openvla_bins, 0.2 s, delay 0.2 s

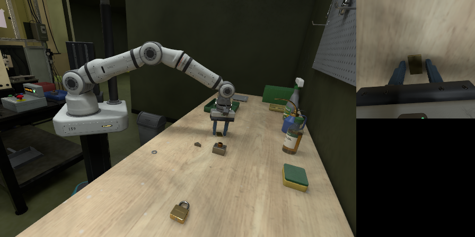R 211 73 900, -5 93 37, -100 -6 1, 42. Camera 409, 5 -93 -38

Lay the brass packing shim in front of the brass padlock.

128 128 128 128 128 128 79
